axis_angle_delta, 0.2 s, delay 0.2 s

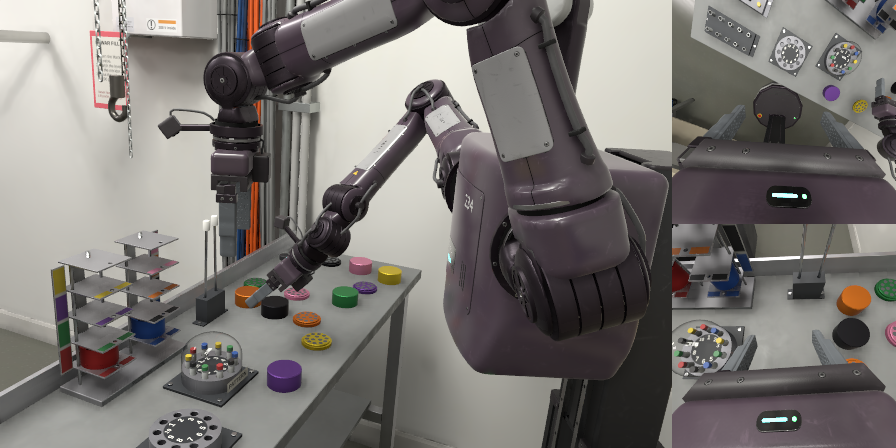R 452 -399 917, 66 -22 -72, -31 -95 0, 80. L 443 -30 1171, 0 0 -100, 0 -100 0, 110. Base. Camera 312 738 1424, -1 -96 -29, -100 -1 6

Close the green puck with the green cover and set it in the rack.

right position: -4.6 -5.2 -0.5; rotation: -0.12 -0.48 0.87 2.6
left position: -0.1 -0.1 0.0
base: 0.0 0.0 0.0
